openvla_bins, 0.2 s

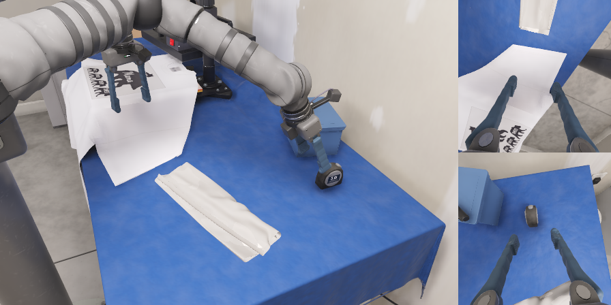R 218 10 904, 39 62 69, 44 53 -72, 74. L -277 -146 994, 0 81 59, -75 39 -54, 80. Camera 664, 1 -81 -59

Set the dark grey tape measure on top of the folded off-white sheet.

145 129 143 128 129 128 152 128 128 128 128 128 128 164
